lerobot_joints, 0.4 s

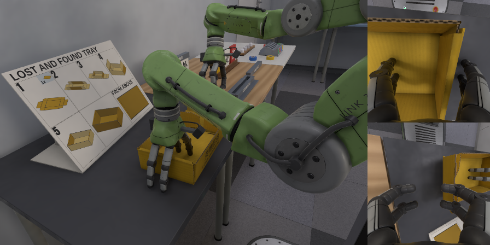R joints 21 -24 88 29 73 -139 -55, 425 -246 859, -13 39 -91, 1 92 40, 44, tips 19 -30 131, 18 30 130, -18 30 130, -18 -30 131. L joints -19 -15 33 86 133 130 63, 409 87 774, 1 0 -100, -3 100 0, 126, tips 19 74 147, 18 -74 146, -18 -74 146, -18 74 147. Torso joints 712. Base. Camera 146 481 1169, 43 -76 -49, -88 -46 -5
{"right_j1.pos": 21.3, "right_j2.pos": -24.0, "right_j3.pos": 88.2, "right_j4.pos": 29.5, "right_j5.pos": 73.3, "right_j6.pos": -139.4, "right_j7.pos": -54.6, "right_grip.pos": 35, "right_thumb_x.pos": 18.9, "right_thumb_y.pos": -30.3, "right_thumb_z.pos": 130.6, "right_index_x.pos": 18.4, "right_index_y.pos": 29.7, "right_index_z.pos": 130.4, "right_middle_x.pos": -18.4, "right_middle_y.pos": 29.6, "right_middle_z.pos": 130.4, "right_ring_x.pos": -18.4, "right_ring_y.pos": -29.8, "right_ring_z.pos": 130.6, "left_j1.pos": -18.5, "left_j2.pos": -15.0, "left_j3.pos": 32.8, "left_j4.pos": 86.1, "left_j5.pos": 132.9, "left_j6.pos": 130.3, "left_j7.pos": 63.0, "left_grip.pos": 100, "left_thumb_x.pos": 18.5, "left_thumb_y.pos": 73.7, "left_thumb_z.pos": 146.7, "left_index_x.pos": 18.4, "left_index_y.pos": -74.2, "left_index_z.pos": 146.5, "left_middle_x.pos": -18.4, "left_middle_y.pos": -73.9, "left_middle_z.pos": 146.4, "left_ring_x.pos": -18.4, "left_ring_y.pos": 74.3, "left_ring_z.pos": 146.6, "t1.pos": 712.3, "forward.pos": 0.0, "left.pos": 0.0, "turn_left.pos": 0.0}

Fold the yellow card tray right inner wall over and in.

{"right_j1.pos": 20.4, "right_j2.pos": -27.0, "right_j3.pos": 82.1, "right_j4.pos": 31.4, "right_j5.pos": 75.8, "right_j6.pos": -131.6, "right_j7.pos": -59.8, "right_grip.pos": 35, "right_thumb_x.pos": 18.9, "right_thumb_y.pos": -30.4, "right_thumb_z.pos": 130.5, "right_index_x.pos": 18.4, "right_index_y.pos": 29.5, "right_index_z.pos": 130.3, "right_middle_x.pos": -18.4, "right_middle_y.pos": 29.0, "right_middle_z.pos": 130.4, "right_ring_x.pos": -18.4, "right_ring_y.pos": -29.2, "right_ring_z.pos": 130.9, "left_j1.pos": -20.9, "left_j2.pos": -14.1, "left_j3.pos": 31.7, "left_j4.pos": 84.1, "left_j5.pos": 129.8, "left_j6.pos": 129.4, "left_j7.pos": 65.4, "left_grip.pos": 92, "left_thumb_x.pos": 18.5, "left_thumb_y.pos": 73.6, "left_thumb_z.pos": 146.9, "left_index_x.pos": 18.4, "left_index_y.pos": -61.3, "left_index_z.pos": 151.2, "left_middle_x.pos": -18.4, "left_middle_y.pos": -70.1, "left_middle_z.pos": 148.6, "left_ring_x.pos": -18.4, "left_ring_y.pos": 74.2, "left_ring_z.pos": 146.7, "t1.pos": 711.4, "forward.pos": 0.0, "left.pos": 0.0, "turn_left.pos": 0.0}
